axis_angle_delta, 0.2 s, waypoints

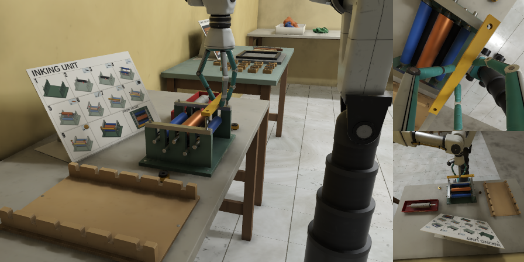R 369 -111 177, 0 0 -100, -100 5 0, 46, tips 0 -13 198, 32 18 200, -33 17 200. Camera 179 836 457, 24 -90 -37, -97 -26 0

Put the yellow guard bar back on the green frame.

position: 0.0 -0.2 -0.2; rotation: -0.31 -0.29 -0.90 0.6; gripper: 3.1; thumb: 0.0 1.7 -0.6; index: -0.8 -1.4 -0.3; middle: 0.8 -1.5 -0.3
